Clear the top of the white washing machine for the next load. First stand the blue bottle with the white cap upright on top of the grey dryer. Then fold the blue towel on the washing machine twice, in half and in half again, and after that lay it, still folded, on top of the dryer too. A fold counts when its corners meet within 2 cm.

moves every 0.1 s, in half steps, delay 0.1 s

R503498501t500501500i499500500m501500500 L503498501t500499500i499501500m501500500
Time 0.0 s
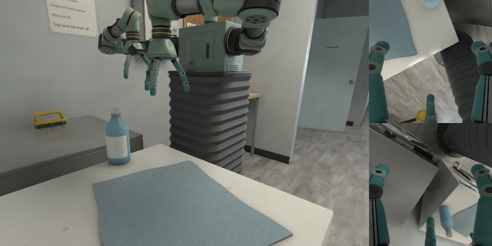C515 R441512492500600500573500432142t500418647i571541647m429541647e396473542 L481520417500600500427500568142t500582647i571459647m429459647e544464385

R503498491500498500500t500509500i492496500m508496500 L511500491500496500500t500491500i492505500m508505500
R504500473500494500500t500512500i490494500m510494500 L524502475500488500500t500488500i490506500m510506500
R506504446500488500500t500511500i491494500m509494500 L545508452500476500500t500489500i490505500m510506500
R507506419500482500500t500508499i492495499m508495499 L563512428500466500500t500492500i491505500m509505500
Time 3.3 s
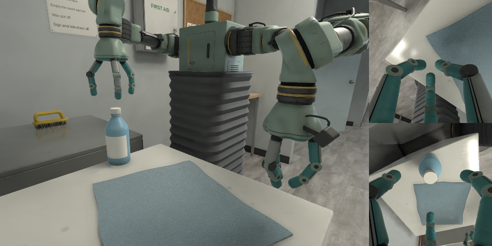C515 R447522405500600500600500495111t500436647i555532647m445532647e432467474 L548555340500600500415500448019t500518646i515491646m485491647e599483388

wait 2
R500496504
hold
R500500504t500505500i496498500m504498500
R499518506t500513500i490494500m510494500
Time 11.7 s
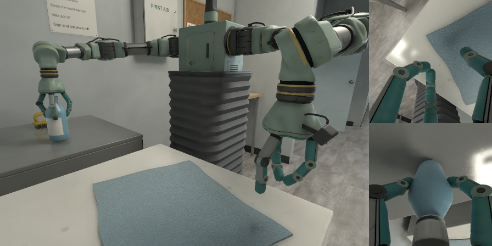C515 R368552452500600501600500495062t500460646i534519646m467519646e402483514 L548555340500600500415500448038t500564647i508496646m492496647e600483388

R502498503
hold
hold
hold
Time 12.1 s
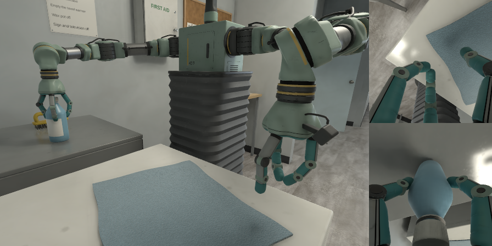C515 R368552452500600500600500495062t500460646i534519646m467519646e402484514 L548555340500600500415500448038t500564647i508496646m492496647e600483388

hold
hold
R504496502
hold
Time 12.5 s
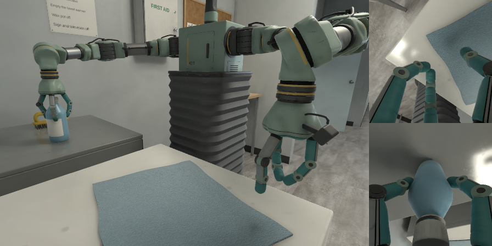C515 R368552452500600500600500495062t500460646i534519646m467519646e402484514 L548555340500600500415500448038t500564647i508496646m492496647e600483388

hold
hold
R503494505
hold
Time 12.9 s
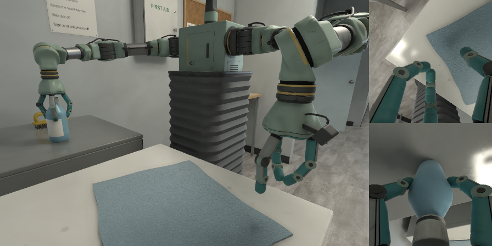C515 R368553452500600500600500495062t500460646i534519646m467519646e402484514 L548555340500600500415500448038t500564647i508496646m492496647e600483388

Ri462478479m535476479
R500498504
R500502504
hold
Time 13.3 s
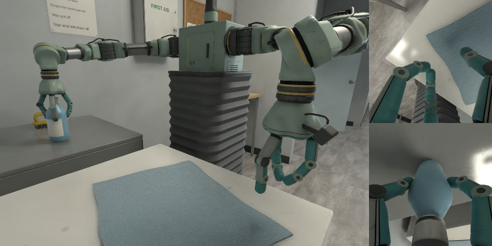C515 R368553452500600500600500495062t500460646i534519646m466518646e402484514 L548555340500600500415500448038t500564647i508496646m492496647e600483388

hold
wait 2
R502498503
R502502503
hold
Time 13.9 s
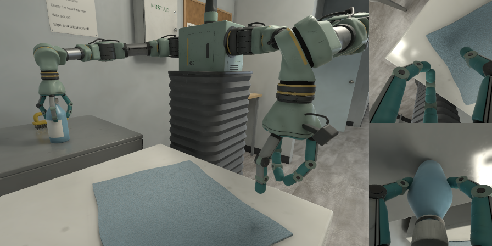C515 R368554452500600500600500495062t500460646i534519646m466518646e402484514 L548555340500600500415500448038t500564647i508496646m492496647e600483388

hold
Rt500531489i463477480m536478479
R502500503
hold
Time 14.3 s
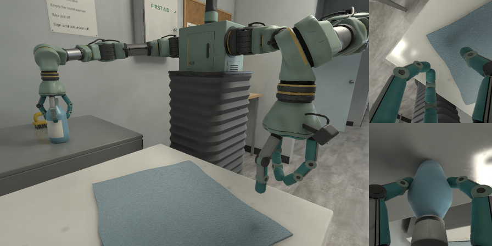C515 R368554452500600500600500495062t500460646i534519646m467518646e402485514 L548555340500600499415500448038t500564647i508496646m492496647e600483388

hold
Rt500516496i480488493m520488493
R502496506t500501500i499500500m500500501
Rt500499500i501501500m499501500
Rt500498500i502501500m498501500
Rt500497500i503501500m498501500
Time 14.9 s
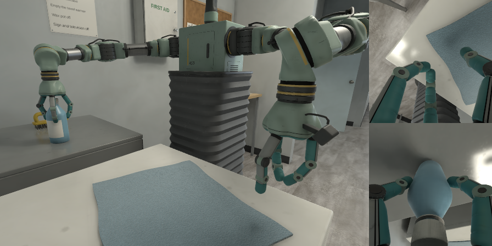C515 R368554452500600500600500495068t500457646i536520646m464520647e402485514 L548555340500600500415500448038t500564647i508496646m492496647e600483388

R500496504t500492500i507504500m492505500
Rt500483500i514508500m484510500
Ri514509500
hold
Rt500497500
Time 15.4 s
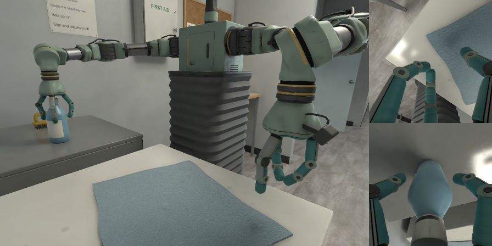C515 R368554453500600500600500495096t500443646i547527647m452527647e402484514 L548555340500600500415500448038t500564647i508496646m492496647e600483388

Ri502501500
hold
R502484503
R502462503
R502430503
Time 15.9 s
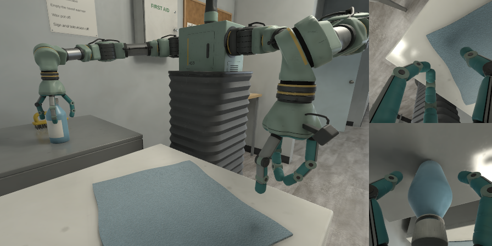C515 R368553452500600500600500495104t500440646i552530646m448530647e402484514 L548555340500600500415500448038t500564647i508496646m492496647e600483388

R500398504
R502398506
R502428506
R503464505
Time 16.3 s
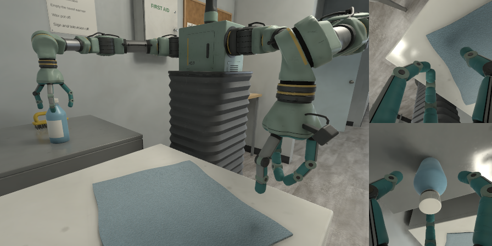C515 R368540452500600500600500495104t500440646i552530646m448530647e401476515 L548555340500600500415500448038t500564647i508496646m492496647e600483388

L499496503
hold
hold
R513458499497498499500t500506500i496498500m504498500
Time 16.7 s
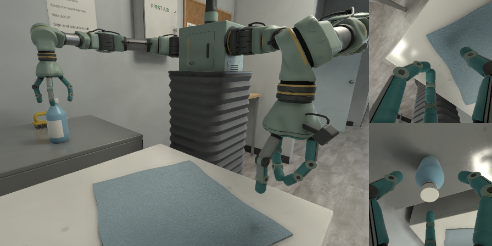C515 R368536452500600500600500495104t500440646i552530646m448530647e401474516 L548555340500600500415500448038t500564647i508496646m492496647e600483388

R532424494497496499500t500514500i489494500m511494500
R567424478496490500500i489494500 L502498503
R601456468494486499500t500508500i489494500m511494500 L502502503
R623488458494482499500t500503500i490494500m510494500e501510494 L501504502
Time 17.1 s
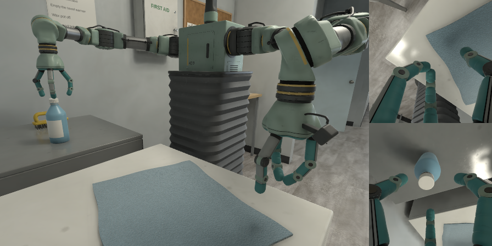C515 R372528451500600499600500497085t500451646i544526646m456525647e401469517 L548555340500600499415500448038t500564647i508496646m492496647e600483388

R632502453493480497500t500504500i490494500m510494500 L498506501
R633508452493480497500t500511500i491494500m510495500 L497506502
R635510451493480497500t500512500i496498500m504498500 L498504504
R636512452493480497500t500503500 L499504503
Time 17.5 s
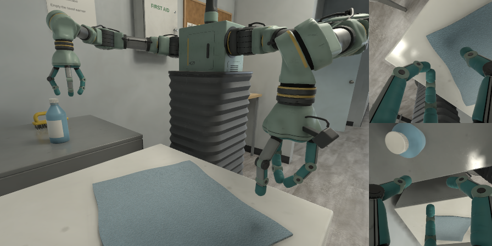C515 R392527443501600496600500507064t500457646i533519647m467519647e401471516 L548556340500600500415500448038t500564647i508496646m492496647e599484388

R637514454493480497500t500506499i488494497m512493497 L501504502
R636516452492482498500t500502500i498499500m502499500 L501506502
R634520454492482498500t500511498i489494497m511493497 L499506503
R632526453493482497500t500501500i504502501m496502501 L499506503
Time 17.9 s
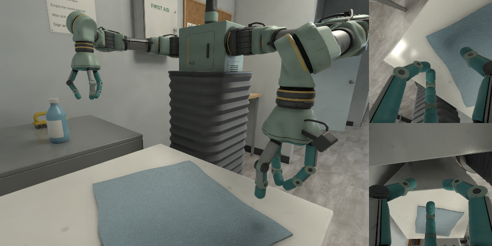C515 R415529435502600493598499518047t500465646i526515645m475515645e403474510 L548558340500600500415500448038t500564647i508496646m492496647e599484388

R632530453493482497500t500499501 L499506503
R631534456493482497500 L499508503
R631536456493484497500 L499508503
R630540454494486499500 L499508503
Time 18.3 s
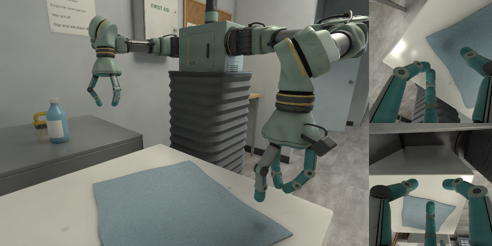C515 R436534427504599489596499528050t500467647i528517646m472516646e409478500 L548559340500600500415500448038t500564647i508496646m492496647e598485388

R630542454494486499500 L499508503
R628546455494486499500 L499510503
R627548456494486499500 L499510503
R625552457494488499500 L499510503
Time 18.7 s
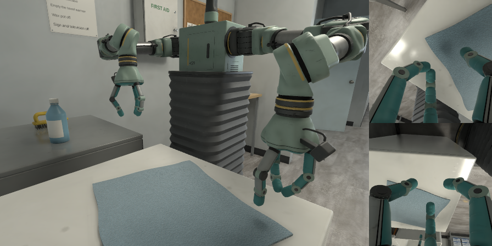C515 R457542419506599487593499536052t500466647i529517646m471517646e418484488 L548561339500600500415500448038t500564647i508496646m492496647e598486388

R625554457494488499500 L499510503
R624556456494488499500 L499512503
R624558456494488499500 L499512503
R622558457494488499500 L499512503
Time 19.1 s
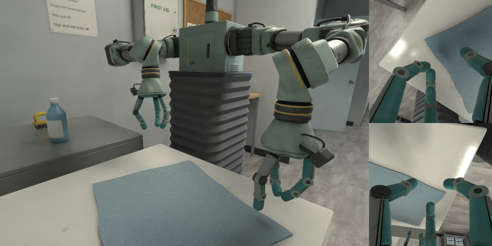C515 R477551412507599485591500542052t500466647i529517646m471517646e430491477 L548564339500600500415500447038t500564647i508496646m492496647e597487388

R622558457494488499500e605552449 L499512503
R619556459494488499500 L499510503
R612554463494490499500 L499510503
R592544469494492499500 L499508503
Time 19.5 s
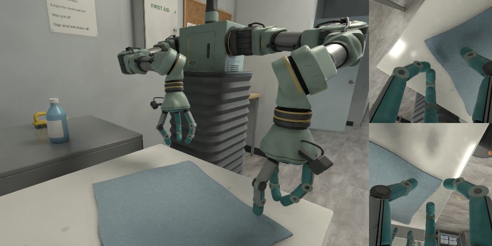C515 R497561404509598484588500548052t500466647i529517646m471517646e446499468 L548566339500600500415500448038t500564647i508496646m492496647e597488388

R569532477497494499500
R540516488497496499500 L500500504
R519506497
hold
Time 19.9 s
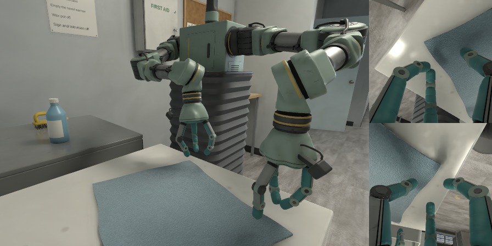C515 R510567400510598482586501552052t500466647i529517646m471517646e459503464 L548568339500600500415500448038t500564647i508496646m492496647e596488388

hold
hold
hold
hold
hold
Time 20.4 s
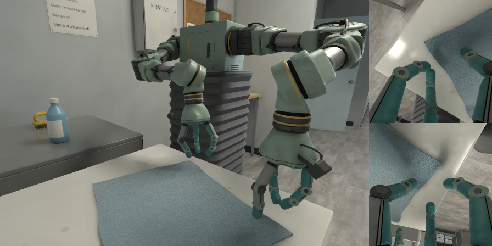C515 R511567399510598482585501552052t500466647i529517646m471517646e459503464 L548568339500600500415500448038t500564647i508496646m492496647e596488388

hold
Rt500476500i492495502m508496502
Rt500472500
Rt500474499i492495502m508495502
Rt500488499i492495502m508495502
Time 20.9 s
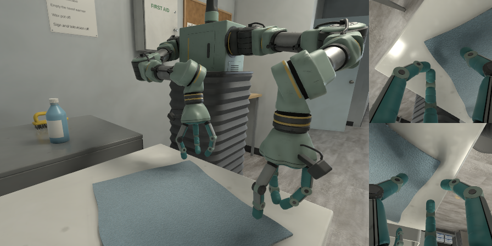C515 R511567399510598482585501552057t500448648i525514648m475515648e459503464 L548568339500600500415500448038t500564647i508496646m492496647e596488388

Ri491495500m509494500
R499498503i489494499m511494499
Ri488493497m512493497
hold
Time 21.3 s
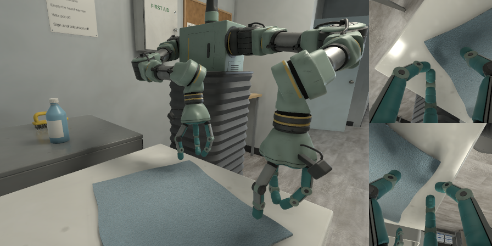C515 R511567399510598482585501552047t500437647i514508649m486508649e459503464 L548568339500600500415500448038t500564647i508496646m492496647e596488388

hold
R499496503m502499499
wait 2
R500516504 L499516503
R502534506 L501534502
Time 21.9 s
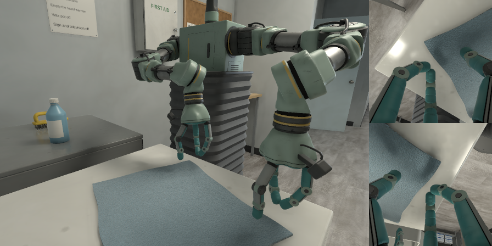C515 R511567399510598482585501552038t500437647i507504647m493504647e459503464 L548568339500600500415500448038t500564647i508496646m492496647e596488388

R502546506 L502544503
R500544504 L502542503
R500536504 L500536504
R499530506 L500528504
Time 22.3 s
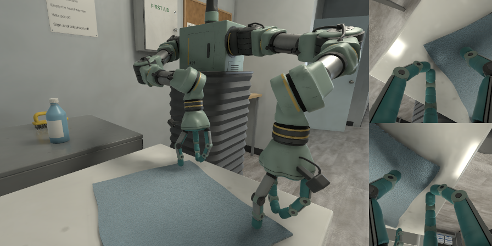C515 R511574399510598482585501552038t500437647i507504647m493504647e461507465 L548574339500600500415500448038t500564647i508496646m492496647e595491388

R499518506 L499518503
L502512503500502500500m501500500
Ri501501501 L502512503502502499500i499500500
Ri502503502 Lm501499500
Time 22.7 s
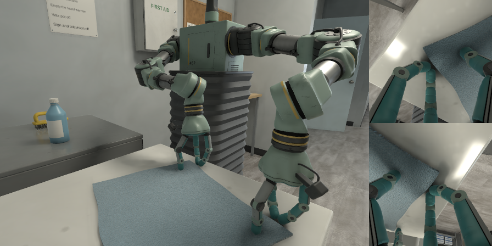C515 R511577400510598481585502552037t500436646i506503646m492504647e462509465 L548576339499600499415498447037t500563646i508496646m493497646e594493388

R498508501i504504503 Li498500500m502498500
Ri505505503 Li497500501m502498501
R498506501t500511500i497499501m505498500 L499508503t500489500i496502500m504502500
R494502499 L497504502
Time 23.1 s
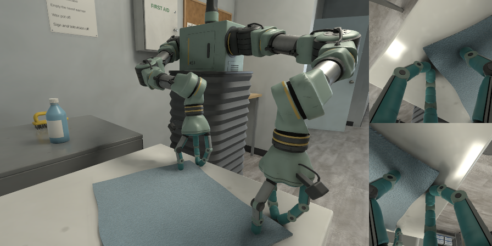C515 R511577400510598481585502552037t500436646i506503646m492504647e462509465 L548576339498600499415498448037t500563646i507496646m493496646e594493388

R492500498t500511500i497498501m506497499 L496502500i495503500m505503500
R491500497t500507500i496498500m508496498 L492502498t500493500i494503499m506503499
R491502497t500506500i496497500 L492502498t500494500i494504499m506503499
R489502498t500506500 L492504498t500495500
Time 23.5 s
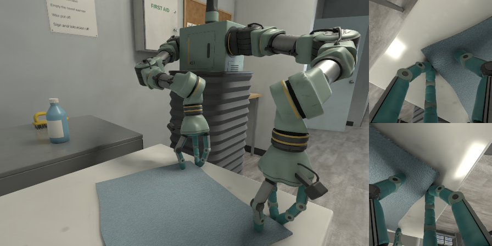C515 R510576399510598482585501552029t500446646i504502647m492503649e462509465 L547576339499600499415499448029t500553646i506496649m494497649e593493387

R489502498 L492504498t500495500
R488502496t500505500m508498497 L490506499t500495500
R489502498t500505500 L489506498t500495500
R488504496 L489506498t500495500
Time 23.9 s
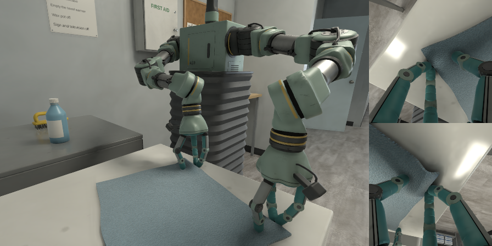C515 R509576398510598482585501552025t500451646i503501648m492502650e462509465 L546576338499600500415499448025t500548646i506497649m494497649e592493387

R489504498t500505500 L489506498t500495500
R488504496t500505500 L489506498t500495500
R486504497t500505500 L489506498t500495500
R486502497t500505500 L489506498t500495500
